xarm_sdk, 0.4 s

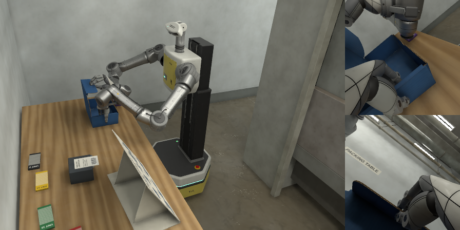R 661 3 237, 100 -1 -10, 10 -1 100, 0, tips 17 42 134, 24 55 136, 6 55 135, -11 55 131. L 618 141 40, 1 5 -100, 8 100 5, 3, tips 18 -44 132, 25 -64 134, 6 -63 133, -11 -62 131. Base. Camera 916 1728 1009, -38 -78 -50, -91 41 5
right.set_servo_cartesian([660.8, 2.8, 236.7, 95.6, -0.4, 89.1])
right.set_gripper_position(0)
right.move_thumb(17.1, 41.6, 133.6)
right.move_index(24.5, 54.7, 135.5)
right.move_middle(6.2, 55.4, 134.6)
right.move_ring(-11.3, 55.1, 130.9)
left.set_servo_cartesian([618.0, 140.8, 40.2, 177.0, 0.2, 175.6])
left.set_gripper_position(28)
left.move_thumb(17.6, -43.9, 132.2)
left.move_index(24.7, -63.8, 134.4)
left.move_middle(6.2, -63.2, 133.4)
left.move_ring(-10.9, -62.1, 130.6)
base.move(0.0, 0.0, 0.0)

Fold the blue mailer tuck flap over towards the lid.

right.set_servo_cartesian([663.3, 1.4, 228.6, 93.6, -0.4, 89.3])
right.move_thumb(18.3, 72.5, 119.0)
right.move_index(20.7, 35.0, 126.1)
right.move_middle(6.2, 47.4, 130.6)
right.move_ring(-11.0, 50.5, 128.9)
left.set_servo_cartesian([617.3, 142.1, 31.2, 176.6, -0.3, 175.6])
left.set_gripper_position(0)
left.move_thumb(20.6, -71.6, 118.3)
left.move_index(22.2, -46.9, 127.7)
left.move_middle(6.0, -57.1, 131.2)
left.move_ring(-10.9, -59.8, 130.4)
base.move(0.1, -0.2, 0.0)
